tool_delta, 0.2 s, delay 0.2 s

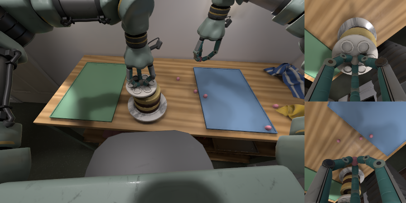R 216 287 449, 0 100 0, 5 0 -100, 14, tips 0 -16 145, 13 6 146, -13 7 146. L -44 309 318, 0 100 0, 95 0 -30, 15, tips 0 15 146, 14 -9 146, -12 -8 145. Base. Camera 511, 0 81 58, 100 0 0

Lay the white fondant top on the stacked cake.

R500500500500500500486t500513494i488491493m513490492 L508513502500500500485t500484491i483511489m517509490
